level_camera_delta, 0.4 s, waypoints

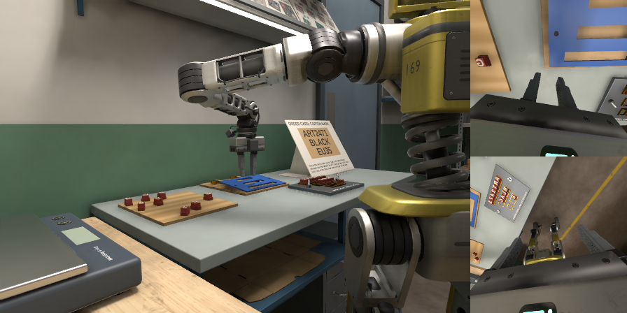R 556 -147 986, 0 100 0, 100 0 -4, 110. L 40 148 987, 0 100 0, 87 0 49, 32. Base. Camera 227, 0 9 100, 100 2 0

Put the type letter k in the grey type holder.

R500500500 L390501457499442500499 B500500500
